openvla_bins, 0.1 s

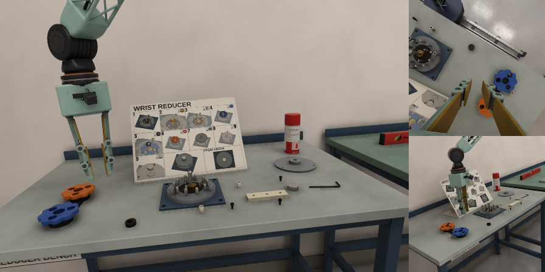R -301 93 704, 9 97 24, -88 19 -44, 34. Base. Camera 367, -6 -97 -25

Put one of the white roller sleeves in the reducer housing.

109 134 126 127 111 124 49 128 128 128
